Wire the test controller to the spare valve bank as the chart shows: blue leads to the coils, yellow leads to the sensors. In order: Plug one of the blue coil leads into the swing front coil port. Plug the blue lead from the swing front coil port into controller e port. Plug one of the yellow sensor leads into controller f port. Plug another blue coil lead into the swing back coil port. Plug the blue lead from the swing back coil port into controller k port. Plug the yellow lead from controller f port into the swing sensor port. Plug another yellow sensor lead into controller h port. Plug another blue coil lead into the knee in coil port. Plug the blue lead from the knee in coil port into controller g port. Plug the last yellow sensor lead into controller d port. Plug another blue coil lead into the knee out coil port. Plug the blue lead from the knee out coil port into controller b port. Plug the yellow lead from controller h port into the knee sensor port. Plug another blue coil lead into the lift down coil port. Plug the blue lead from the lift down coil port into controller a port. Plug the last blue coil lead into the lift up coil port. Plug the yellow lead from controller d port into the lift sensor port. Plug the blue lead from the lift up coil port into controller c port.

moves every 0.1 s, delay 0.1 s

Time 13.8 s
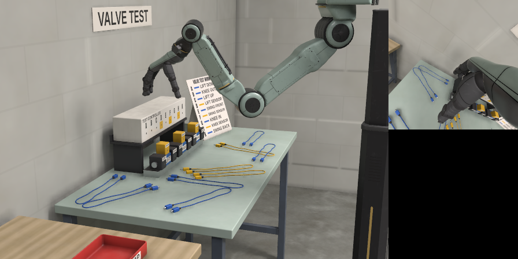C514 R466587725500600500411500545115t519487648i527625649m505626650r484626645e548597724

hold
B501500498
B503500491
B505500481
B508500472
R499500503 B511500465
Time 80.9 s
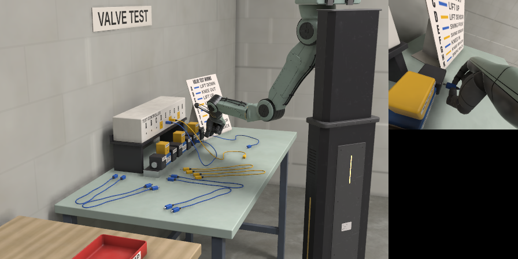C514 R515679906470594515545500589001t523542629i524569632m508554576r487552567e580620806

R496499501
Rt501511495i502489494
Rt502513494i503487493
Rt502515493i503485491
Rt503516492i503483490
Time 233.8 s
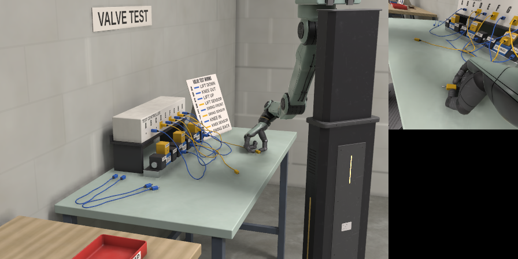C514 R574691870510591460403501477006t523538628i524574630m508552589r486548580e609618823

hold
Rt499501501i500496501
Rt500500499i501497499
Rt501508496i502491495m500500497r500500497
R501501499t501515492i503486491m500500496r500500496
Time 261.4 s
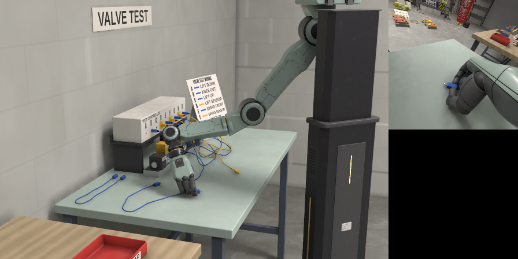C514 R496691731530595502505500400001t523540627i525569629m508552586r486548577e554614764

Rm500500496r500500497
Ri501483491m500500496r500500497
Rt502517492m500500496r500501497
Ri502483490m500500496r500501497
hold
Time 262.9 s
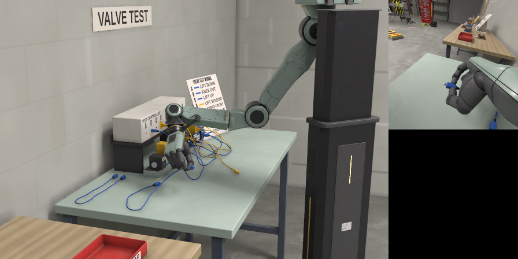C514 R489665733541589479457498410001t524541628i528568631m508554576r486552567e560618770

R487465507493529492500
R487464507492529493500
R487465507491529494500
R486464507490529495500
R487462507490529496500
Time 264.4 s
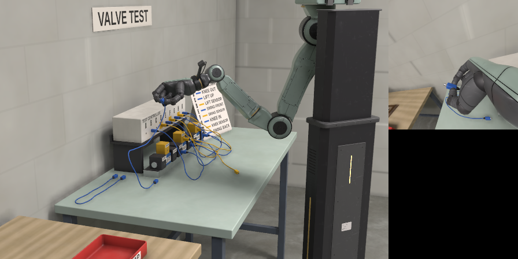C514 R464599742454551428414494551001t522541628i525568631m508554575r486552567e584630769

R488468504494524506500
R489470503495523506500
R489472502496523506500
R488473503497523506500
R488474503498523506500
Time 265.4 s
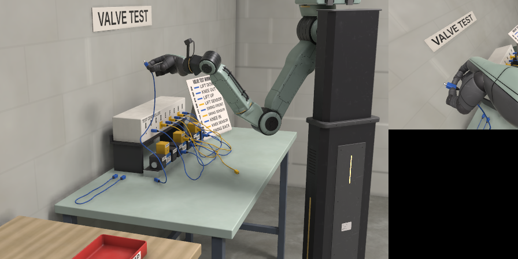C514 R449566749404524489487492599001t524541629i525568631m508554575r486552567e567621749

R486468502502527508500
R486466502502526507500
R487465502502524506500
R489462502503522506500t502517491i503483489
R491459502503520506500t502514493i502486492
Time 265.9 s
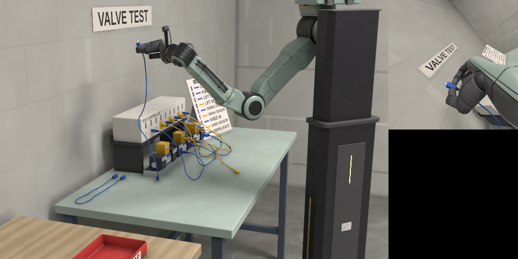C514 R442546753408510537536490593001t524541629i525568631m508554575r486552567e548602734

R495459501503516504500t501509495i501490494m500501499r500500499
R499462499502511503500t501509496i502491495
R504468497501506502500r500500501
R507474495m500500501r500500501
R510481493
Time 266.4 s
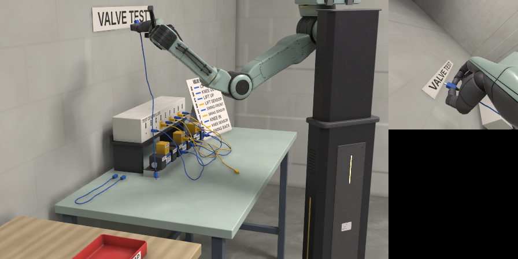C514 R441526753418502558557490581002t524540629i525568631m508555575r486552567e535581727

R513487492
R515493491500499501500
R516498489500499501500
R518500488499498501500
R520500487499498501500
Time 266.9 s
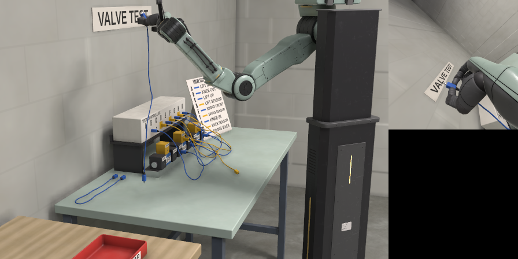C514 R449521748417502556556490583002t524540629i525568631m508555576r486552567e537581723

R522500485500498500500
R523499484500498500500
R523499485499498501500
R521500486
R519500487499499500500
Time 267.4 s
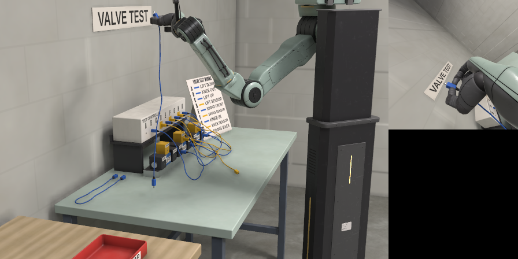C514 R461521739415502552552492585002t524540629i525568631m508555576r486552567e544587718

R518501488499498500500
R519503491
R520505494500499501500t500509496
R523510498500498501500
R525515502
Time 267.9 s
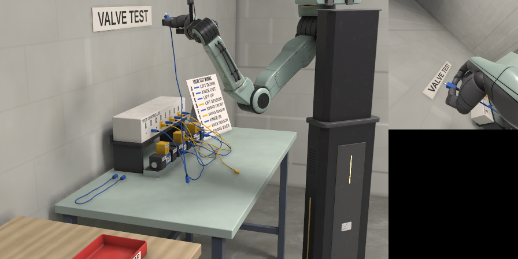C514 R472523734413502549549493587002t524540629i525568631m508555576r486552567e551591715

R527520505500500501500t501510495i502490494m500499500
R529525508t501512494i502488493
R530533509502500502500t501514493i502487492
R530540511503500503500t501516492i503485491
R530544514503501503500t502518491i504483490
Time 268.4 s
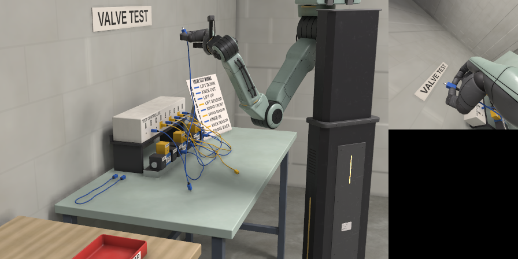C514 R488537737412499547547493588001t524541629i524568631m508554576r486552567e564607720

R531546515503501502500t502519490i504482489
R532548515504501502500i504482488
R532549515504501502500
R527552517503501501500
R520556520
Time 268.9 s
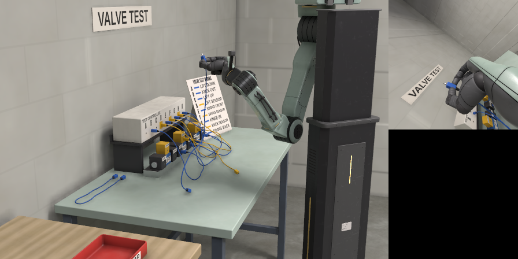C514 R506563745412491547547489587001t524541629i525568631m508554576r486552567e587627738

R511557525498501498500
R503557528496501494500
R497555529493501488500
R493551530490501484500
R490549530489500482500
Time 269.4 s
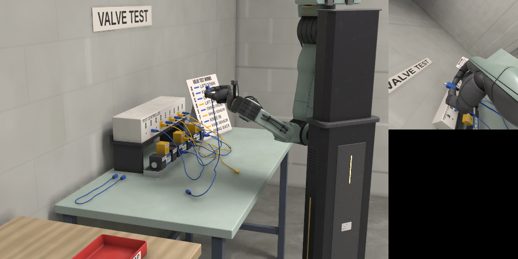C514 R509595760412505548547489588001t524541629i525568631m508554576r486552567e604634756

R488548530488500480500
R491534522491500485500
R496513509496500493500
hold
R500499499499500499500t501517491i504484490
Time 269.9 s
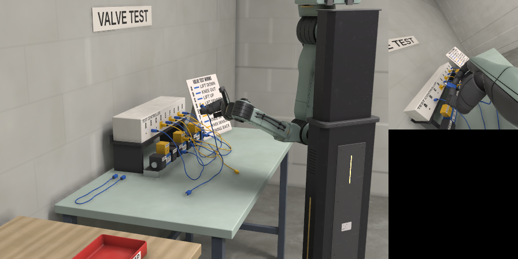C514 R505614771416531545544491589001t524541629i525568631m508554576r486552567e607634761

Rt500513494i502487493m500501499r500500499
Rt500509496i502491495
R500500500
Rr500500501
Rm500499501
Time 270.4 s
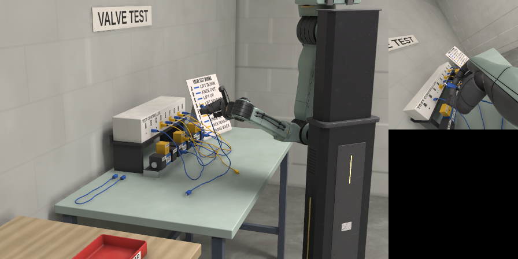C514 R505614771416532545544491589002t524540629i525568631m508555575r486552566e607634761

R498506504499500497500
R493525516494500490500
R489542528491500484500
R488548532490499482500t500510495i502490494
R490550531489499482500t500512494i502488493
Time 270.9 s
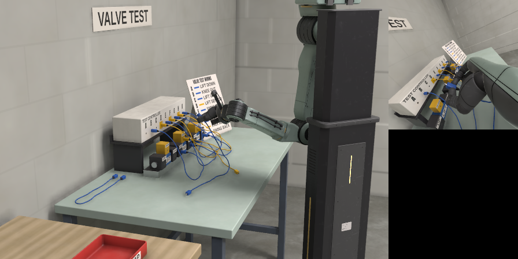C514 R501628779423550541543492590001t524541629i525568631m508554576r486552567e607635762

R492550530489499481500t501514493i503486492
R492550530489499481500t501516492i503484490
R493550531489499481500t502518491i501483489
R493550531489499480500t502519490i498482488
R491549530490499480500
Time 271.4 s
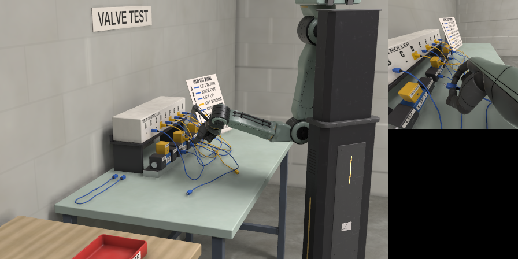C514 R498657796446580525539497592001t522541629i526568631m508554576r486552567e603634764

R488544529491499482500
R484536525493499486500
R482527520495499490500
R483516513497499494500
R487507507
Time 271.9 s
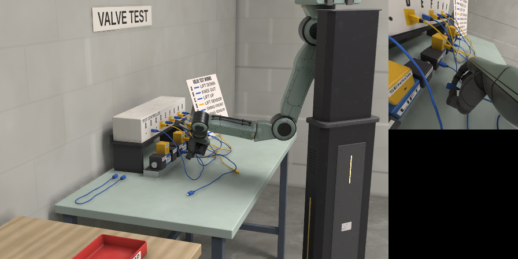C514 R491678809469594512537500593001t522541629i526568631m508554576r486552567e588631768

hold
Rt504519490i503482488
R500499500t503514493i502486491m500501499r500500499
Rt502510495i501490494
Rt502509496i501491495
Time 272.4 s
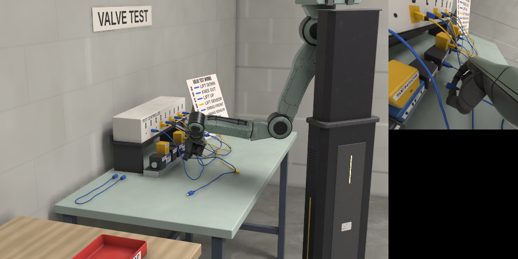C514 R488679810470595512537500593001t523541629i527568631m508554575r486552567e584630768

hold
Rr500500501
hold
hold
R491499503500502499500
R484498505499503499500
